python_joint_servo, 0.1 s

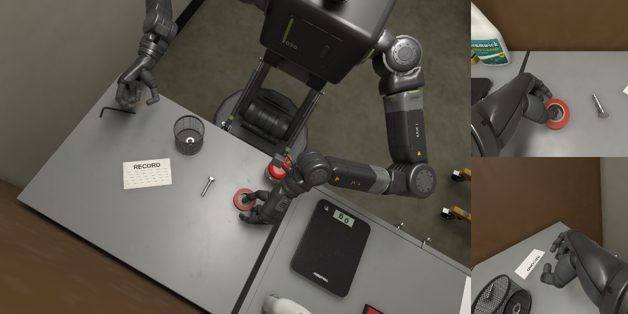R joints -8 66 14 135 -150 43 -71, 478 -298 91, 60 64 -48, 77 -63 11, 15, tips 17 26 106, 17 69 108, 6 43 74, -10 40 66, -22 39 59. L joints 69 41 -66 113 36 -67 99, 556 69 19, 17 -56 -81, -96 -30 0, 15, tips 15 -26 125, 15 -68 125, 6 -44 74, -10 -40 66, -22 -40 59. Torso joints 210. Camera 745 8 853, -34 -3 -94, -47 87 14
right.servo_j([-0.145, 1.150, 0.238, 2.359, -2.626, 0.751, -1.234])
right.gripper.move(0.015)
right.move_thumb(0.017, 0.026, 0.106)
right.move_index(0.017, 0.069, 0.108)
right.move_middle(0.006, 0.043, 0.074)
right.move_ring(-0.010, 0.040, 0.066)
right.move_little(-0.022, 0.039, 0.059)
left.servo_j([1.210, 0.711, -1.153, 1.974, 0.634, -1.175, 1.730])
left.gripper.move(0.015)
left.move_thumb(0.015, -0.026, 0.125)
left.move_index(0.015, -0.068, 0.125)
left.move_middle(0.006, -0.044, 0.074)
left.move_ring(-0.010, -0.040, 0.066)
left.move_little(-0.022, -0.040, 0.059)
torso.move(0.210)

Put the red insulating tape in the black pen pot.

right.gripper.move(0.016)
right.move_little(-0.021, 0.039, 0.059)
left.gripper.move(0.007)
left.move_thumb(0.015, -0.032, 0.125)
left.move_index(0.015, -0.065, 0.126)
left.move_ring(-0.010, -0.041, 0.066)
left.move_little(-0.021, -0.040, 0.059)
